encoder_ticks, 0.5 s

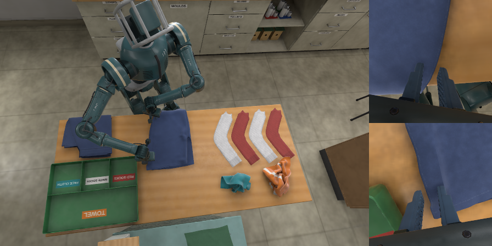R joints 60 65 -77 99 -104 75 74, 439 -342 41, 3 4 -100, 64 77 5, 22. L joints 80 -15 -110 97 -103 78 -119, 234 -130 39, 3 4 -100, -82 -57 -5, 22. Torso joints 413. Base. Camera 731 -428 1323, -24 31 -92, 66 75 8
2726,2784,1176,3176,868,2904,2891,22,2954,1872,801,3157,877,2935,693,22,413,0,0,2048

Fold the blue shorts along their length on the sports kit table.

2700,2772,1166,3156,849,2870,2889,22,2932,1865,770,3136,856,2910,665,22,413,0,0,2048
